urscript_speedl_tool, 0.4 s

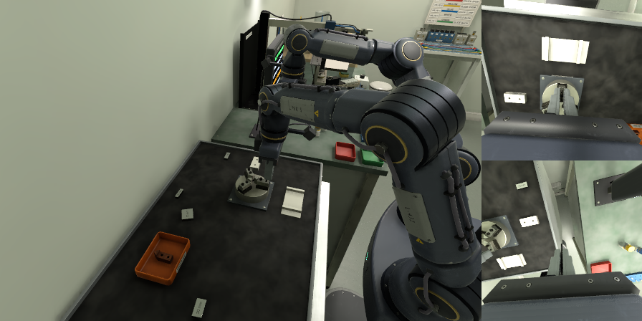R 162 404 803, 0 100 0, 39 0 92, 4. L 92 482 577, 0 100 0, -28 0 -96, 7. Base. Camera 1530, 2 60 80, 100 -3 0

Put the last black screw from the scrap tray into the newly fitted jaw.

speedl(in_tool([0.000, 0.000, 0.000, 0.00, 0.00, 0.00]), a=5) # right
rq_move(255) # right
speedl(in_tool([-0.002, 0.000, 0.005, 0.00, 0.00, 0.00]), a=5) # left
rq_move(255) # left
set_base([0.000, 0.000, 0.000])
